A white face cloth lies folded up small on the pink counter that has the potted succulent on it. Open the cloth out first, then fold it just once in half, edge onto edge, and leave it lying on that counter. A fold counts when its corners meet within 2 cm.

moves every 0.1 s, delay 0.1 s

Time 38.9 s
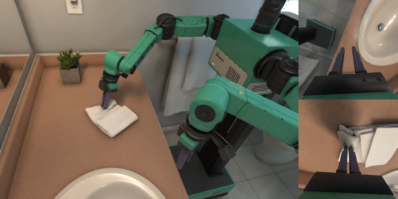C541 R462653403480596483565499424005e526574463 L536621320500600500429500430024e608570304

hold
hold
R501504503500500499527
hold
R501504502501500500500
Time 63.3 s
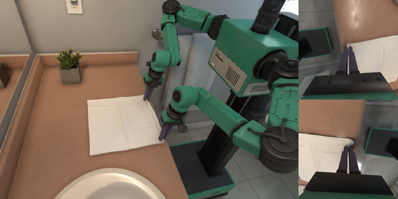C541 R511655425483598495595518524005e535567495 L528655365482598495405482476003e588586312

hold
hold
R484481495500500502500 L484483495500500501500
R466462490499500504500 L466463490499500503500
R459454488498500504500 L458454488499500504500e482482504
R459453488499500505500 L458453488499500505500e482481505
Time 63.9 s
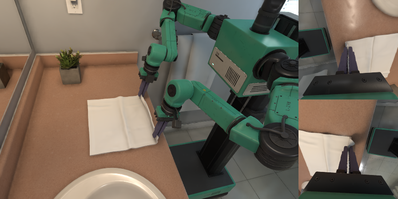C541 R502645422480598494595521524005e534564494 L518645362480598495405479476003e585584313

R459454488499500506500 L458454488498499506500e482483507
R457459487498500506500 L457459487498499506500e481487510
R452477485498500507500 L451477485498500507500e480493513
R447498484498500508500 L446499484498500508500e479499516
R448520484498500508500 L448520484497500508500e481509518
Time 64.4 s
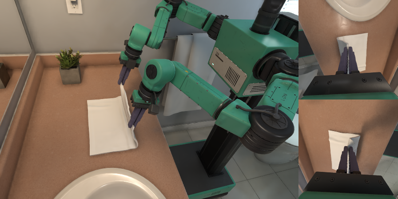C541 R480627417471595492592530524005e532557486 L496627357472596493407471476003e574576319

R453535486497500508500 L453534485497500509500e483516519
R456540487497500508500 L457541487497500509500
R460540489498500508500 L460541488498500508500
R467536491499500506500 L467536490
R476530493499500504500 L476529493499501504500
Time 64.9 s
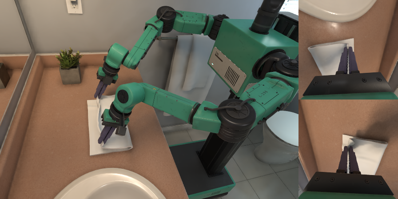C541 R452646409460591490588541522005e526568469 L468646349460591490412459477003e564583331

R488517497 L488517496
R498505500
hold
L503500500499500500500
hold
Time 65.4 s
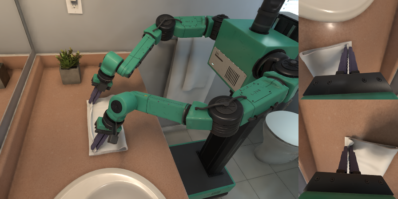C541 R447652408458590489587544522005e526575462 L463652348457590490413456478003e561586338

hold
hold
R501499500500500500510 L501499500500500500510
R499498500500500500509 L499498500
R497498499500500500522 L496497499500500500523
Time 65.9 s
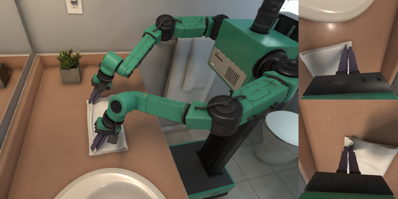C541 R447652408458590489587543522005e526575461 L463652348458590489413457478003e560586338

R495497499 L495497498
R494496498 L495498498
R491494497500500501500 L491495498
R489490497 L489491497
R497479500 L497479499
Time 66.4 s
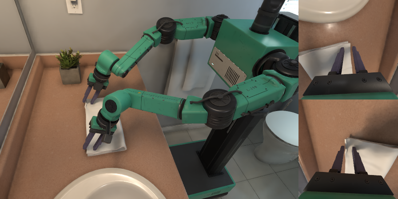C541 R442650407458590489587543522027e527576456 L458650347458590489412457478026e557585343

R508468503e495478515 L508467501
R517461512 L521462499
R524461519 L530461497e520485463
R528463525 L537464494
R530466528 L540466492
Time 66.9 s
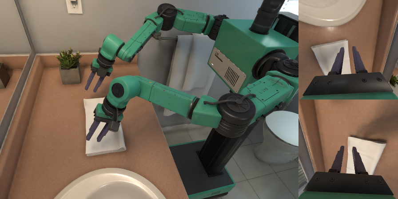C541 R448633412457590489587544522027e526565468 L466633345457590489413456478026e562579332

R530467529 L540466492
R528469527 L538468493
R518480517e509489519 L525480495
R507493506
L501500499
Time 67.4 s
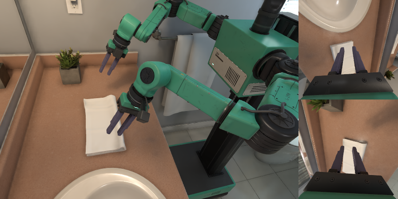C541 R461618423457589489587545522027e533556489 L483618342457590489413456478026e575574317

hold
hold
R503498501
L503498501
L503498501
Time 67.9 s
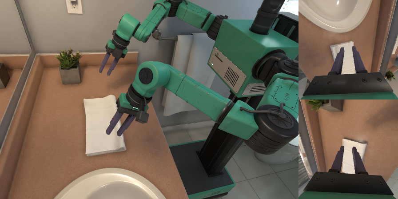C541 R461619423458590489587544522027e533556488 L482619341458590489413457478026e575574317

hold
hold
hold
hold
hold
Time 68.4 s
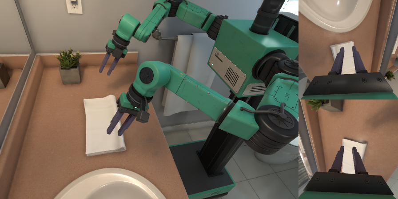C541 R461619423458590489587544522027e533556488 L483618341458590489413457478026e576574317

hold
hold
hold
hold
hold
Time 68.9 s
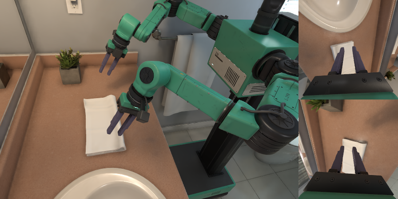C541 R461619423458590489587544522027e533556488 L483618341458590489413457478026e576574317

done
